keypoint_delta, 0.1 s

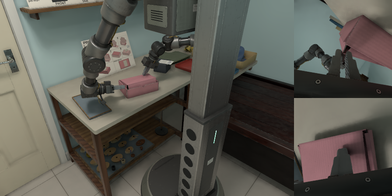R -36 582 1294, -47 88 7, 81 39 43, 0. L -171 583 1106, 88 16 45, -48 30 82, 11. Base. Camera 676, -2 52 86, 100 3 0

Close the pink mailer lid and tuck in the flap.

R498508495507503508507501508 L500500500 B500500500
